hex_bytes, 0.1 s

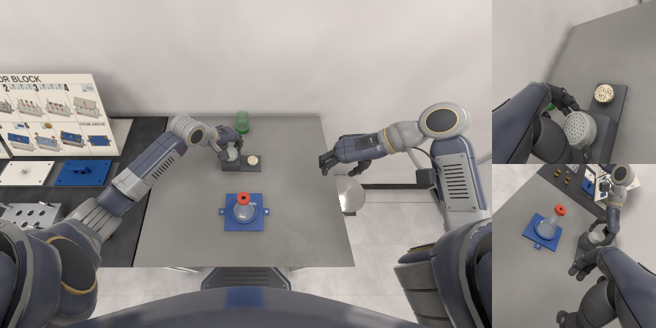R 253 501 265, 0 100 0, -98 0 17, 54, tips 15 12 124, 24 81 126, 6 81 125, -10 40 66, -22 39 59. L -57 622 405, 0 100 -1, -70 0 -71, 55, tips 15 -12 124, 24 -83 126, 6 -81 125, -10 -40 66, -22 -39 59. Base. Head 0 60. Camera 704, 0 87 50, 100 0 0

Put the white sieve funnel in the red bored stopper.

8008008008008008006E88008008008008008008008008008008008008008008008027FE81880080080082E8017E4800800816800806814800800800800800800800800800800800800
